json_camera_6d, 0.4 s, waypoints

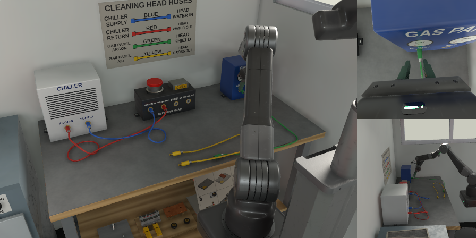R 323 -156 1541, -16 57 81, 91 -22 34, 34. Base. Camera 802, 0 -84 -54
{"arm": {"position": [0.323, -0.156, 1.541], "rotation": [-0.373, -0.792, 0.483, 0.913, -0.221, 0.343], "gripper": 0.034}, "base": [0.000, 0.000, 0.000]}

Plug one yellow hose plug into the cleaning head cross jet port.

{"arm": {"position": [0.258, -0.105, 1.426], "rotation": [-0.646, -0.686, 0.335, 0.711, -0.379, 0.592], "gripper": 0.034}, "base": [0.000, 0.000, 0.000]}
